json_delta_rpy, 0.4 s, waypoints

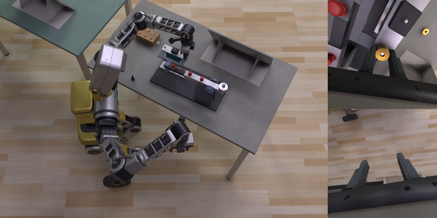R 379 -360 430, 0 0 -100, 100 0 0, 59. L 504 275 233, 0 0 -100, 32 95 0, 26. Base. Camera 276 -843 1826, 4 44 -90, 99 -10 -1

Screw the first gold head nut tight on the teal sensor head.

{"right": {"position": {"x": -0.6, "y": -0.1, "z": 0.3}, "rotation": {"roll": -0.1, "pitch": 0.0, "yaw": 0.0}}, "left": {"position": {"x": -1.0, "y": -1.0, "z": 0.6}, "rotation": {"roll": -0.2, "pitch": 0.1, "yaw": -0.1}, "grip": 0.38}, "base": {"forward": 0.0, "left": 0.1, "turn_left": 0.0}}
